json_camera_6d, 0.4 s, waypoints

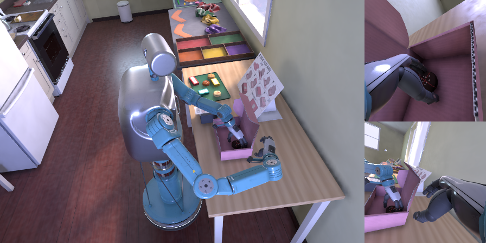R 376 126 1181, -12 16 98, 49 -85 20, 57, tips 15 11 124, 21 82 126, 4 83 125. L 322 135 1459, 9 71 70, -75 -41 52, 74, tips 15 -2 124, 21 -91 126, 4 -91 126. Base. Camera 1166, -9 -71 -70
{"right": {"position": [0.376, 0.126, 1.181], "rotation": [-0.865, -0.501, -0.022, 0.488, -0.850, 0.196], "gripper": 0.057, "thumb": [0.015, 0.011, 0.124], "index": [0.021, 0.082, 0.126], "middle": [0.004, 0.083, 0.125]}, "left": {"position": [0.322, 0.135, 1.459], "rotation": [-0.656, 0.568, -0.497, -0.749, -0.411, 0.519], "gripper": 0.074, "thumb": [0.015, -0.002, 0.124], "index": [0.021, -0.091, 0.126], "middle": [0.004, -0.091, 0.126]}, "base": [0.000, 0.000, 0.000]}

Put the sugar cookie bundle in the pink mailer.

{"right": {"position": [0.376, 0.126, 1.181], "rotation": [-0.865, -0.501, -0.022, 0.488, -0.851, 0.196], "gripper": 0.057, "thumb": [0.015, 0.011, 0.124], "index": [0.021, 0.083, 0.126], "middle": [0.004, 0.083, 0.125]}, "left": {"position": [0.317, 0.097, 1.422], "rotation": [-0.656, 0.568, -0.497, -0.749, -0.411, 0.519], "gripper": 0.074, "thumb": [0.015, -0.002, 0.124], "index": [0.021, -0.092, 0.126], "middle": [0.004, -0.092, 0.126]}, "base": [0.000, 0.000, 0.000]}
